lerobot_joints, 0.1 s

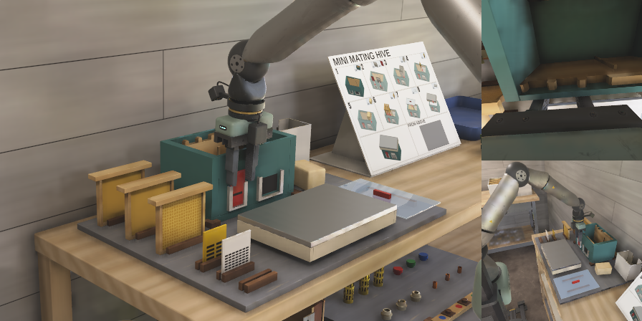R joints 73 37 -7 91 5 50 8, 154 -567 98, 0 -5 -100, -100 0 0, 39. Torso joints 530. Base. Camera 1129 364 554, -69 -66 -30, -70 72 3
{"j1.pos": 73.3, "j2.pos": 37.2, "j3.pos": -7.2, "j4.pos": 90.6, "j5.pos": 5.0, "j6.pos": 49.6, "j7.pos": 8.1, "grip.pos": 36, "t1.pos": 529.7, "forward.pos": 0.0, "left.pos": 0.0, "turn_left.pos": 0.0}

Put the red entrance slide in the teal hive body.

{"j1.pos": 73.4, "j2.pos": 37.1, "j3.pos": -7.1, "j4.pos": 90.6, "j5.pos": 4.9, "j6.pos": 49.5, "j7.pos": 7.6, "grip.pos": 48, "t1.pos": 529.7, "forward.pos": 0.0, "left.pos": 0.0, "turn_left.pos": 0.0}
